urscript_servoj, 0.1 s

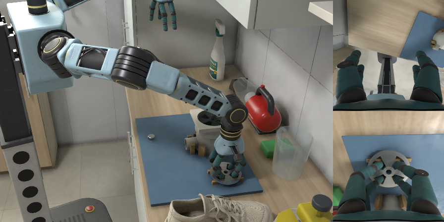R joints -60 116 22 68 -59 59 4, 458 -558 39, 0 0 -100, -96 28 0, 22, tips 19 -19 132, 19 19 131, -19 18 131, -19 -19 131. L joints 109 1 -77 58 -80 111 -29, 493 -22 346, 0 0 -100, 0 -100 0, 112, tips 19 66 131, 19 -66 131, -19 -66 131, -19 66 131. Torso joints 754. Camera -80 -1257 790, 37 77 -53, 90 -43 0
servoj([-1.0460, 2.0324, 0.3769, 1.1915, -1.0262, 1.0302, 0.0706]) # right
rq_move(205) # right
set_thumb([0.019, -0.019, 0.132]) # right
set_index([0.019, 0.019, 0.131]) # right
set_middle([-0.019, 0.018, 0.131]) # right
set_ring([-0.019, -0.019, 0.131]) # right
servoj([1.8975, 0.0196, -1.3459, 1.0161, -1.4022, 1.9318, -0.5063]) # left
rq_move(0) # left
set_thumb([0.019, 0.066, 0.131]) # left
set_index([0.019, -0.066, 0.131]) # left
set_middle([-0.019, -0.066, 0.131]) # left
set_ring([-0.019, 0.066, 0.131]) # left
set_torso([0.754])

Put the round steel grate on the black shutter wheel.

rq_move(232) # right
set_thumb([0.019, -0.013, 0.132]) # right
set_index([0.019, 0.013, 0.131]) # right
set_middle([-0.019, 0.013, 0.131]) # right
set_ring([-0.019, -0.013, 0.131]) # right
